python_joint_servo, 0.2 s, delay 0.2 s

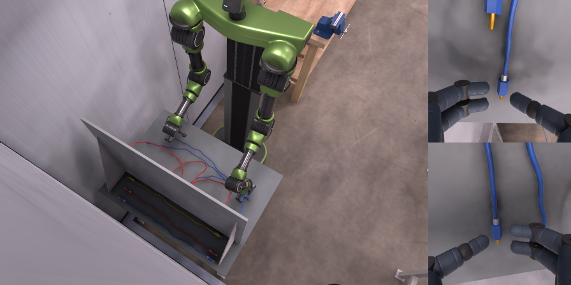R joints -3 -14 93 -13 -112 3, 319 -266 874, 14 -25 -96, 99 8 12, 24, tips 0 -21 130, 12 20 131, -12 20 130. L joints 5 0 80 -24 -109 -16, 410 324 875, 14 22 -96, -96 26 -8, 24, tips 0 21 129, 12 -20 131, -12 -20 131. Torso joints 828. Base. Camera 900 476 2692, -34 -25 -91, -54 84 -3
right.servo_j([-0.055, -0.242, 1.629, -0.233, -1.963, 0.053])
right.gripper.move(0.024)
right.move_thumb(0.000, -0.021, 0.130)
right.move_index(0.012, 0.020, 0.131)
right.move_middle(-0.012, 0.020, 0.130)
left.servo_j([0.096, -0.002, 1.393, -0.417, -1.904, -0.285])
left.gripper.move(0.024)
left.move_thumb(0.000, 0.021, 0.129)
left.move_index(0.012, -0.020, 0.131)
left.move_middle(-0.012, -0.020, 0.131)
torso.move(0.828)
base.move(0.000, 0.000, 0.000)

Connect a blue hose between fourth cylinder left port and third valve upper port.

right.servo_j([-0.048, -0.203, 1.531, -0.206, -1.937, 0.090])
right.gripper.move(0.025)
right.move_thumb(0.000, -0.022, 0.129)
right.move_index(0.012, 0.020, 0.130)
left.servo_j([0.094, 0.013, 1.314, -0.396, -1.848, -0.251])
left.move_index(0.012, -0.020, 0.130)
